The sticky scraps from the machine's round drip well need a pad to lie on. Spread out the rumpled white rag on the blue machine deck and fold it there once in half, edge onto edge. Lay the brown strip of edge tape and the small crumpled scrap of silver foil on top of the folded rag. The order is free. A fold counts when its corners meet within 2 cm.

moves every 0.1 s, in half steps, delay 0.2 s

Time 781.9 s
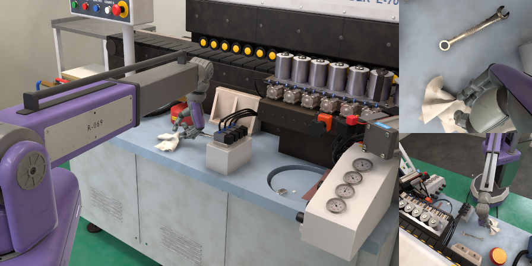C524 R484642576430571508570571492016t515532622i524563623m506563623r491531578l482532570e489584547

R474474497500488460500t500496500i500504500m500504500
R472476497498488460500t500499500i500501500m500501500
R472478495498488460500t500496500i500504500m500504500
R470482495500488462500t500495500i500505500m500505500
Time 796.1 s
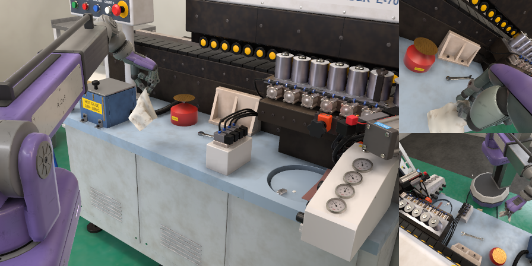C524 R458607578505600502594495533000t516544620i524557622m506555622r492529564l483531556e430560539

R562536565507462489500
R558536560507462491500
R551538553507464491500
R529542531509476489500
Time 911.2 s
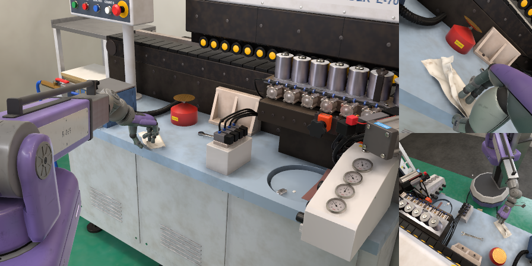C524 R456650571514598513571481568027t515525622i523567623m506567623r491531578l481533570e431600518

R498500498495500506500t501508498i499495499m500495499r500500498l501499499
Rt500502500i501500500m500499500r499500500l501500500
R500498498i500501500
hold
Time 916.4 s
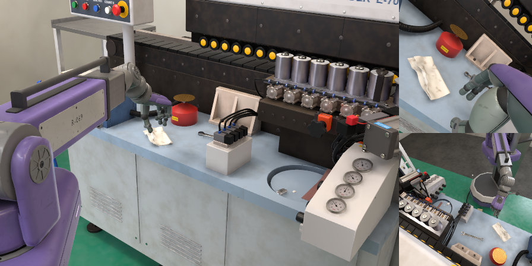C524 R467630559506599508561490579039t515520622i524574623m506575623r492531578l482532571e445580506

R574480421500486500500
R578482422500486500500
R582486422
R584490424
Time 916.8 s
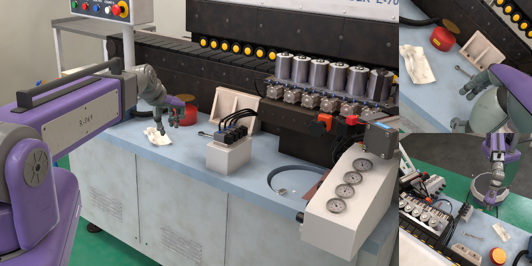C524 R478626547505599509554490583039t515520622i524574623m506575623r492531578l482532571e456578493

R586494426498504500500
R588496429498506500500
R587498431498506500500
R588498429498506500500
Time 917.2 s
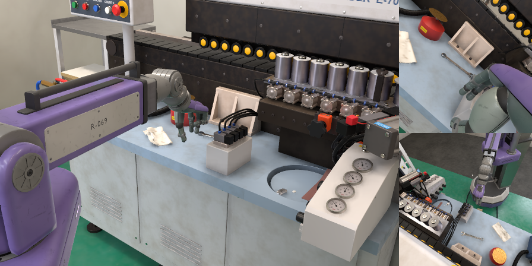C524 R495625532505599509552490585039t515520622i524574623m506575623r492531578l482532571e470576480

R589500431498506500500
R589502433498508500500
R593506437496508498500t500498500i500502500m500501500
R594512443495506493500t500495500i500505500m500505500
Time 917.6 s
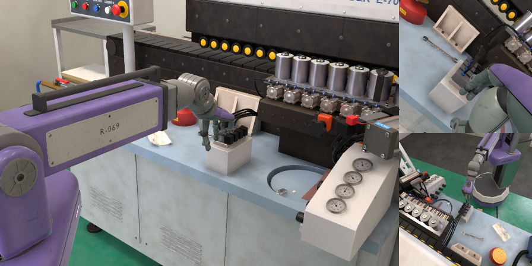C524 R510625520505600508554491583039t515520622i524574623m506575623r492531578l482532571e483576469

R597518452493506491500t500499500i500502500m500501500
R597522458491506489500t500496500i500504500m500504500
R596524462491506487500t500499500i500501500m500500499
R598526462489506487500t500496500i500504500m500504500
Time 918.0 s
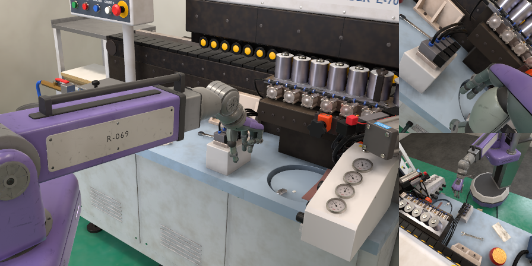C524 R531627507508600505558492581045t515517622i524578623m506578623r492531578l482532571e496578462

R592524465491506487500t500499500i500501500m500501500
R575520471493506489500t500496500i500504500m500504500
R548514481495504491500t500493500i500506500m500506500
R523504490t500490500i500509500m500510500
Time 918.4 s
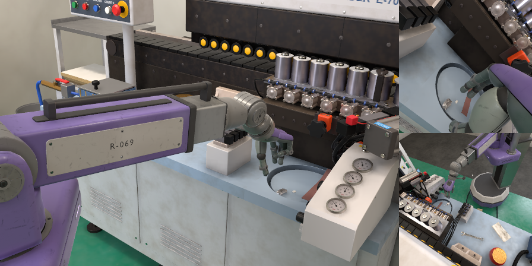C524 R548632501514599499560492579050t515515622i524580623m506580623r492531578l482532571e510582460

Rt500489500i499510499m500511500
Rt500489500i499510498m500511500
Rt500489500i500511498m500511500
Rt500490500i500510498m500510500
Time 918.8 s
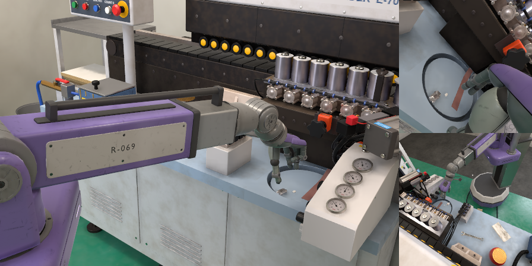C524 R557634497518598496562492578069t515506622i524589623m506590623r492531578l482532571e514584460

hold
hold
R500498498m500501500
Rt501499500i498501500m499489501
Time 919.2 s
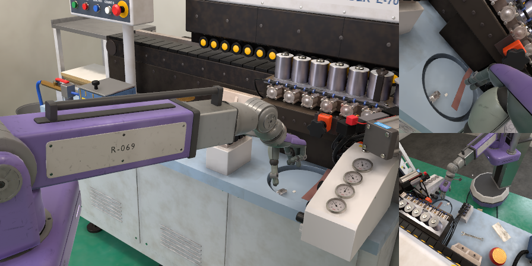C524 R557634497519598496562492578091t515494622i524600620m506601623r492531578l482532571e514584460

Rt501498499i495501499m498460492
Rt500498500i493501499m499446480
Ri494501499m501449469
Rt500499500m501472475
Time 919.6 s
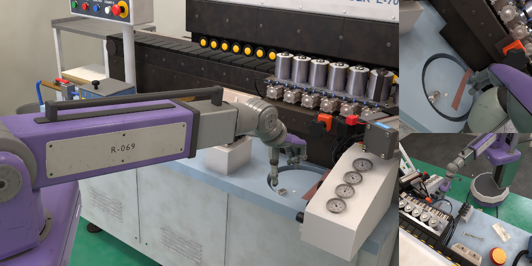C524 R557634497519598496562492578089t515492622i522602619m505589624r492531578l482532571e514584460

hold
Rm501495492
Rm500497493
R508504505
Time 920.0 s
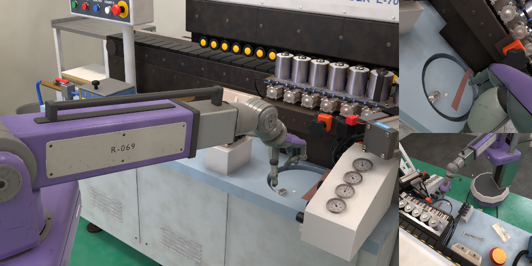C524 R557634497519598496562492578066t515490622i516603619m506539593r492531578l482532571e514584460

R521514514496500500500
R534522524494500499500t500501500i500499500m500500499
R540526526494500499500
R540526526494500497500
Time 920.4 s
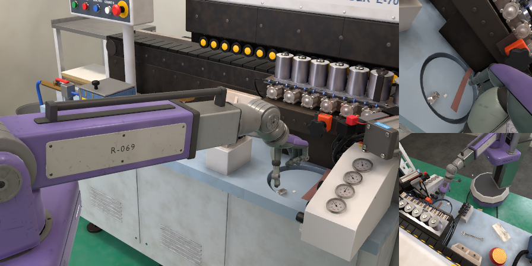C524 R560636499519598494562493578065t515490622i516603619m506536587r492531578l482532571e515585462

R540526526494500497500
R539526528494500497500
R541526528494500497500
R540528526494498497500t500502501i500499501
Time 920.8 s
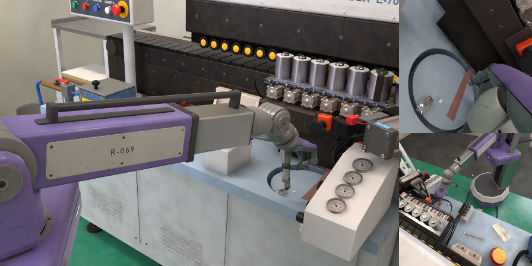C524 R568642505519598490562496579063t515491622i516602619m506536587r492531578l482532571e523589469

R540528524494498499500t500507501i500495502m500499498r500499498l501500499
R536528518494500499500t500502500i500499500m501500500r500500499l501500500
R527524507t500507501i500495502m500499499r500500498l501500499
R518522498t500496499i500503499m500500501r500500501l500500501
